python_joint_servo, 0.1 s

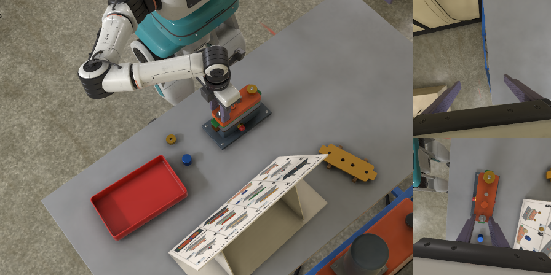R joints 117 49 -98 103 -70 98 -33, 433 -233 1043, 0 0 -100, 100 -4 0, 38. L joints -35 134 26 72 129 -86 4, 493 453 1059, 0 0 -100, 0 -100 0, 128. Torso joints 331. Base. Camera 1082 -727 2562, -36 24 -90, 65 76 -6
right.servo_j([2.037, 0.860, -1.703, 1.806, -1.224, 1.716, -0.577])
right.gripper.move(0.038)
left.servo_j([-0.613, 2.342, 0.449, 1.257, 2.246, -1.495, 0.068])
left.gripper.move(0.128)
torso.move(0.331)
base.move(0.000, 0.000, 0.000)

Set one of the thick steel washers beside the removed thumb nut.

right.servo_j([2.026, 0.865, -1.707, 1.811, -1.234, 1.706, -0.578])
right.gripper.move(0.048)
